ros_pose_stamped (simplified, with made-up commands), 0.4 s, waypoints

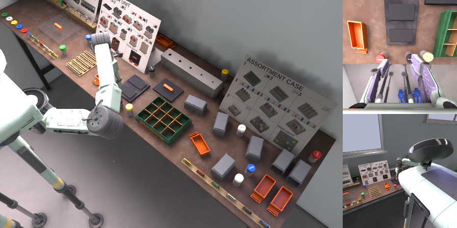R 575 -35 144, 0 -1 -100, 1 -100 1, 56. Base. Camera 127 -807 1143, 41 37 -83, 67 -74 0
pose: {position: {x: 0.5746, y: -0.0347, z: 0.1435}, orientation: {x: 1.000, y: 0.004, z: 0.002, w: 0.005}}
gripper: {position: 0.0557}
base: {forward: 0.0000, left: 0.0000, turn_left: 0.000}

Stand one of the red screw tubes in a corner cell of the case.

pose: {position: {x: 0.5541, y: 0.0378, z: 0.1162}, orientation: {x: 1.000, y: 0.004, z: -0.001, w: 0.001}}
